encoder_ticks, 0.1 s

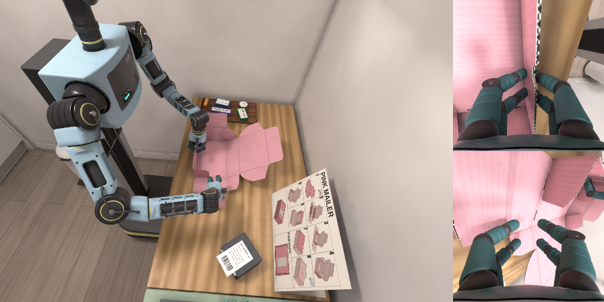R joints 17 37 -32 79 85 -64 -101, 464 -164 63, 8 68 -72, -28 71 64, 27, tips 18 -21 131, 19 22 131, -19 21 131, -19 -21 131. L joints 10 13 -44 98 20 -100 48, 334 64 37, -10 0 -99, -99 -3 10, 0, tips 19 5 130, 19 -8 130, -19 -7 130, -19 6 131. Torso joints 828. Base. Camera 481 -644 950, 1 61 -79, 100 6 6
2243,2470,1679,2952,3012,1315,901,27,18,-21,131,19,22,131,-19,21,131,-19,-21,131,2157,2190,1544,3164,2276,909,2590,0,19,5,130,19,-8,130,-19,-7,130,-19,6,131,828,0,0,2048

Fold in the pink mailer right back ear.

2330,2371,1703,2735,3058,1340,577,27,18,-21,131,19,22,132,-19,21,131,-19,-21,131,2158,2189,1544,3161,2277,907,2590,0,19,-16,118,19,21,112,-19,20,113,-19,-23,111,827,0,0,2048
